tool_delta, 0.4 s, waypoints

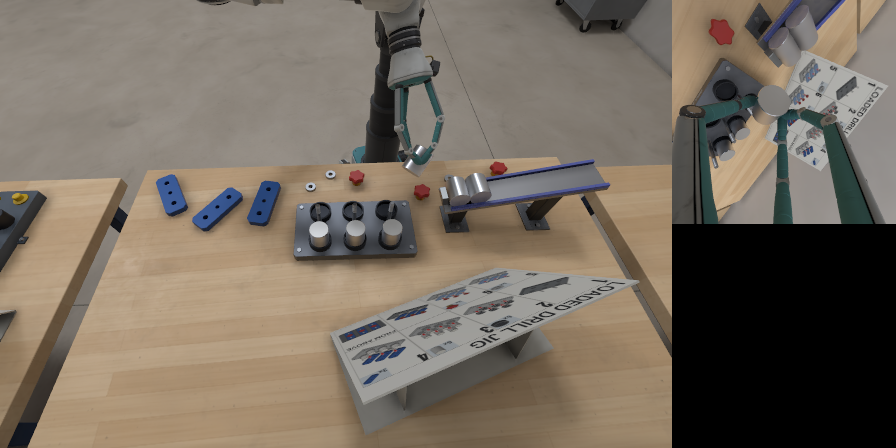R 162 459 455, 19 74 -65, 13 -67 -73, 27, tips 0 -53 199, 3 -1 200, -3 -1 200. Base. Camera 679, -2 84 54, 100 3 0

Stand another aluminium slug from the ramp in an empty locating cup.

R384478486505494587532t500526497i461481477m538481478 B500500500
